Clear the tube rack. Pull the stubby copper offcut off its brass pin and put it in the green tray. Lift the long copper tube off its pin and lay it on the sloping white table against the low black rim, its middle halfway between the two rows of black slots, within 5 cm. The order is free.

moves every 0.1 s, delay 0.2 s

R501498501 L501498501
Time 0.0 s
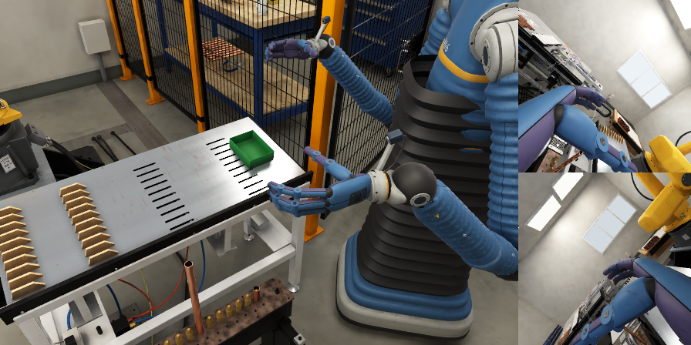C538 R520615543491484402401496510116t515473639i523611642m506611642r489611637e637710609 L512621405416498554554494584116t515527639i523389642m506389642r489389637e658704419

hold
Lr500512501
R502499501 Lr499550491
Li501500500r500572464
Lr502558437
Lr502525447
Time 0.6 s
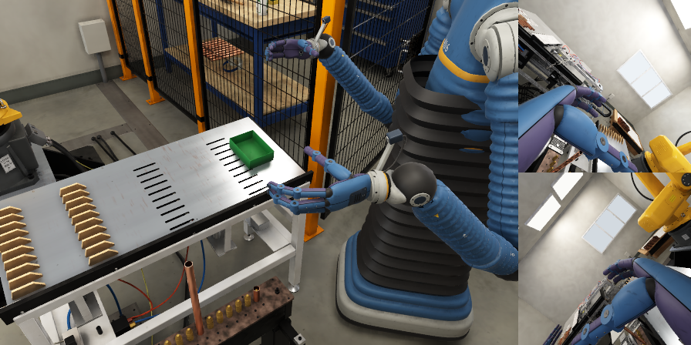C538 R521615543491484402401496510116t515473639i523611642m506611642r489611637e637710609 L512621405416498554554494584116t515527639i523389642m506389642r489443624e658704419

hold
Lr501500493
hold
L501505504499498499500t500497501i500504500m500504500
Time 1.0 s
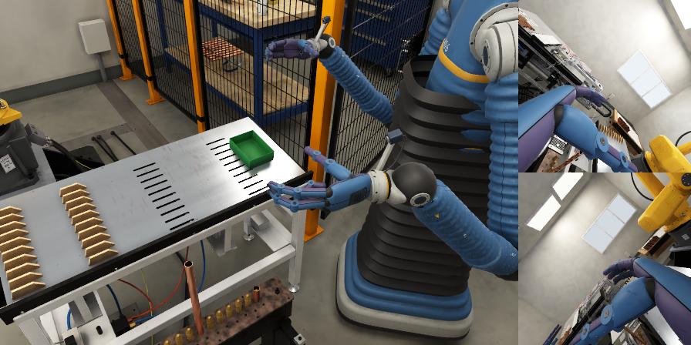C538 R521615543491484402401496510116t515473639i523611642m506611642r489611637e637710609 L512621405416498554554494584116t515527639i524389642m506389642r491468571e658704419

L501518508499496496500t500494502i500507500m500507500
L501530512498493494500t500491502i500510500m500510500e514506523
L501539516497491492500t500489502i500510500m500510500e525501515
L500545517497490491500t500490503i500510500m500510500e529497508
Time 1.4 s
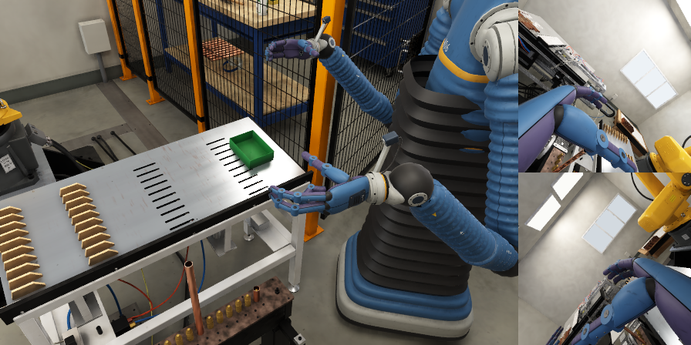C538 R520615543491484402401496510116t515473639i523611642m506611642r489611637e637710609 L512629407413503549549493587110t515522640i524397642m506397642r492468571e661706426

L500547517498490491500t500490501i500510500m500510500e527496507
L500547517498490491500t500489500i500510500m500511500e523496506
L500547518497490491500t500490498i500510500m500511500e519496505
L499548518497491491500i500510500m500511500e515496502
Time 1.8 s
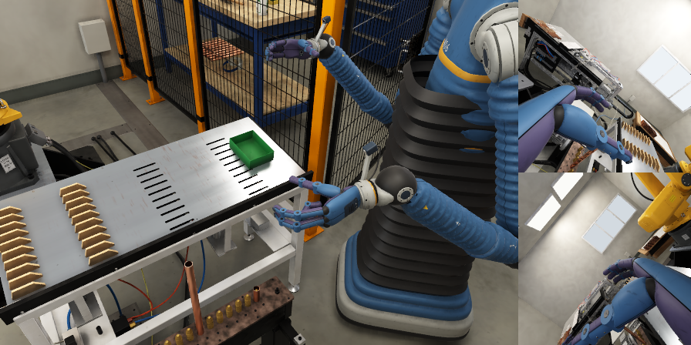C538 R521615543491484402401496510116t515473639i523611642m506611642r489611637e637710609 L511651414408516535534490594081t515506643i524411642m506410642r492468571e672705430

L499548518498491491500t500494498i500511500m500510500e512496498
L499547518498491492500t500494499i500511500m500510500e508495493
L499547517497492492500t500494501i500505500m500505500e505495489
L499547517497492492500t500492501i500504500m500504500e501498494
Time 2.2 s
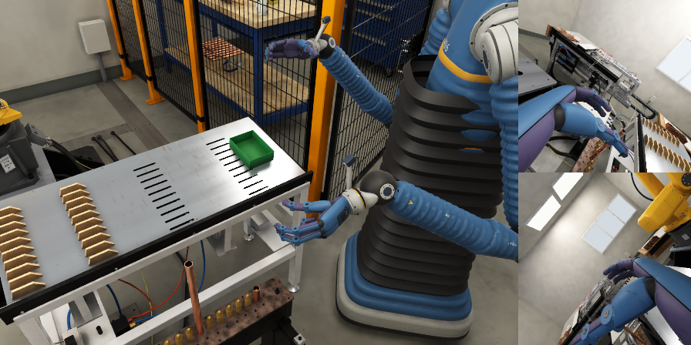C538 R521615543491484402401496510116t515473639i523611642m506611642r489611637e637710609 L510673421407529521519490598060t515500643i524425642m506425642r492468571e677703430

L499547517498492492500t500495501e497500498
L499548517498493493500t500495500e494500495
L499548517498493493500t500495500e493503500
L499548517498493493500t499500500i500501500e490505506
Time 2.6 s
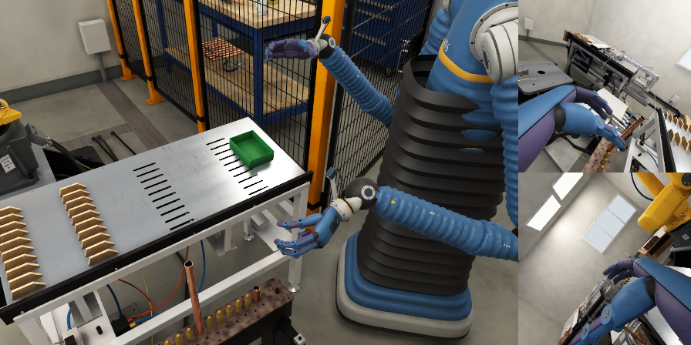C538 R521615543491484402401496510116t515473639i523611642m506611642r489611637e637710609 L509695427409540509507492599049t515492644i524429642m506428642r492468571e677703428

L498548517498493493500t500496501i499503499m500503499r500500499e488505505
L498548517499494494500t500499500i499500500m500501500e489506511
L498548517499494494500i500499500e486505506
L499548517498494494500e484505503
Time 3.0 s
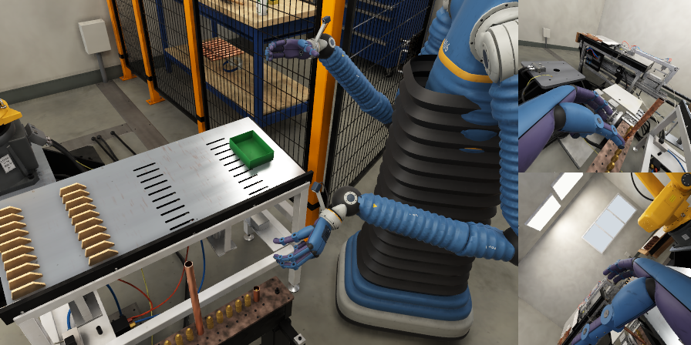C538 R521615543491484402401496510116t515473639i523611642m506611642r489611637e637710609 L508717433412548499496494600043t515488645i523430642m506430642r492468570e672705431

L498548516498495494500r500500501e484506506
L498549517499495495500e482506505
L499548517499495495500e480505505
L499545515499496495500e483506513
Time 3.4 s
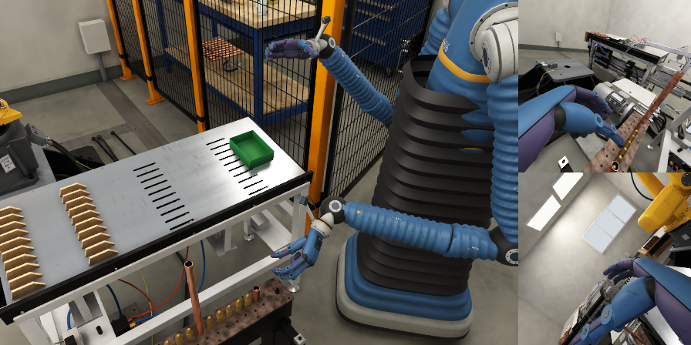C538 R521615543491484402401496510116t515473639i523611642m506611642r489611637e637710609 L508740440417555490487498599044t515488644i524429642m506430642r492468571e665707433

L499542515499496496500e486507520
L499536512500497497500e488506519
L499527510500498498500e491504514
L500516506500499498500
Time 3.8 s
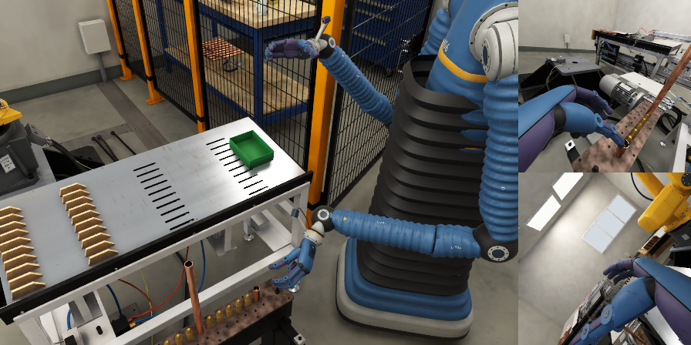C538 R521615543491484402401496510116t515473639i523611642m506611642r489611637e637710609 L507759446421559485481500598044t515488644i524429642m506430642r492468571e659710440

L501505502
hold
hold
hold
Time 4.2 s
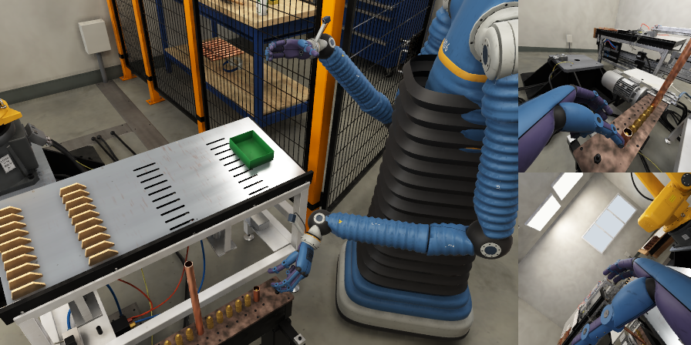C538 R521615543491484402401496510116t515473639i523611642m506611642r489611637e637710609 L507764447422560484480500598044t515488644i524429642m506430642r492468571e657710442

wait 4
L501497500
hold
hold
L499499500
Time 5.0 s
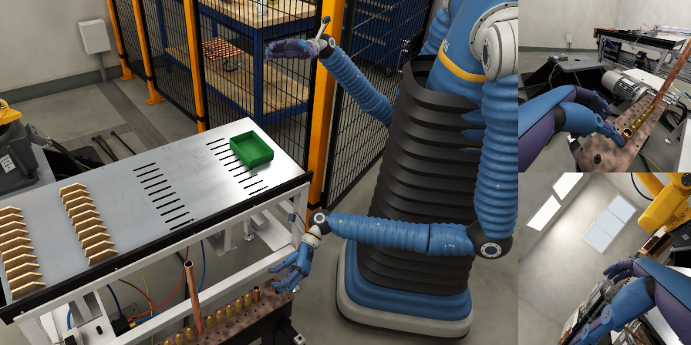C538 R521615543491484402401496510116t515473639i523611642m506611642r489611637e637710609 L507763447422560484480500598044t515488644i524429642m506430642r492468571e657710442

L493506499
L486513498
L481519498
L479522498500499500500
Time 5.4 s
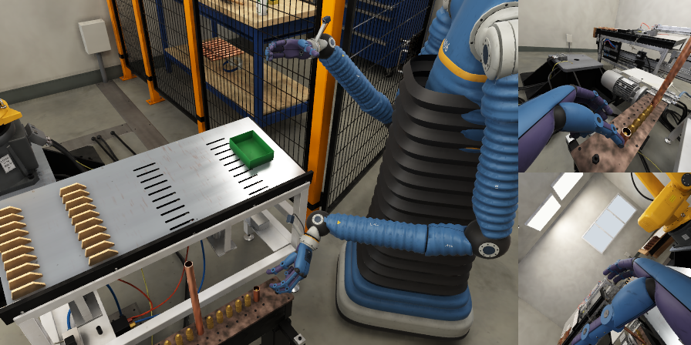C538 R521615543491484402401496510116t515473639i523611642m506611642r489611637e637710609 L504766446422560484480500598044t515488644i524429642m506430642r492468571e654711443

L481521498e475503504
L485519498500500500500
L489516498
L492511498
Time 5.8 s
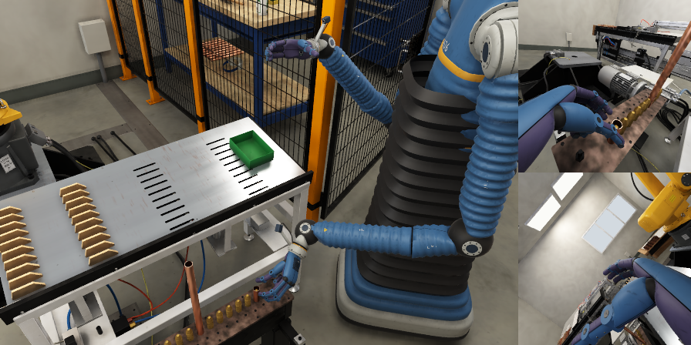C538 R520615543491484402401496510116t515473639i523611642m506611642r489611637e637710609 L495776445422560483479500598044t515488644i524429642m506430642r492468571e644712444

L497506499
hold
hold
Lt500498500i500501500m500502500
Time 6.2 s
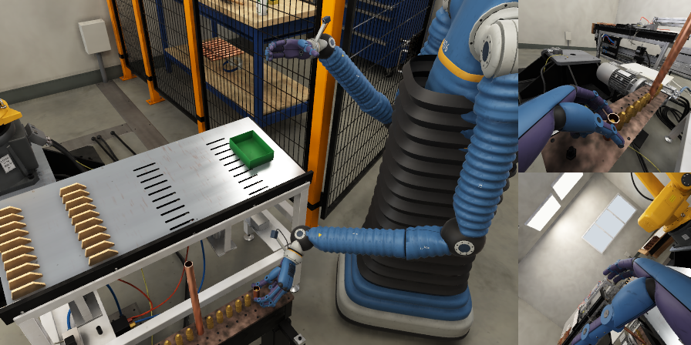C538 R521615543491484402401496510116t515473639i523611642m506611642r489611637e637710609 L493780445422560483479500598044t515488644i524429642m506430642r492468571e641712445

Lt500495500i500505500m500505500
Lt500495500
Lt500495500i500505500m500505500
Lt500495500i500505500m500505500
Lt499500500m500505500
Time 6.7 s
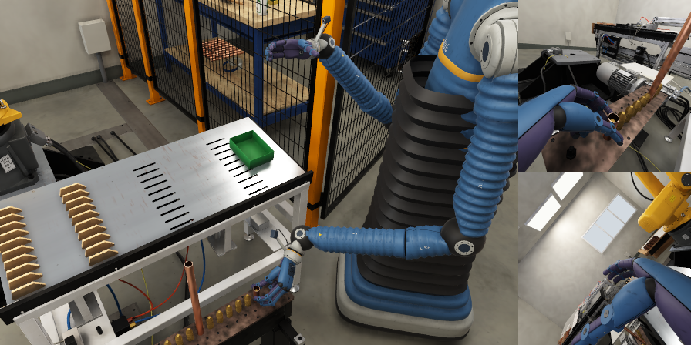C538 R521615543491484402401496510116t515473639i523611642m506611642r489611637e637710609 L493780445422560484479500598034t515483644i524434642m506434642r492468571e641712445

Lt500501500i500505500m501505500
Lt500502500i500505500m501505500
Li500505500m500505500
Li500505500m499500500
